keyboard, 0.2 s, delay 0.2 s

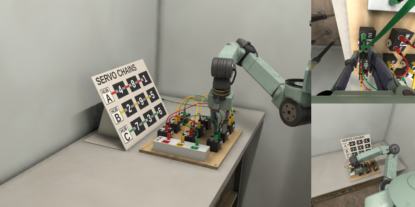R 256 508 1331, 8 97 23, -93 -1 38, 23. Base. Camera 604, 1 30 95, 100 -3 0

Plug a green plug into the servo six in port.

> d2 r25 w1 k1 q1 j1
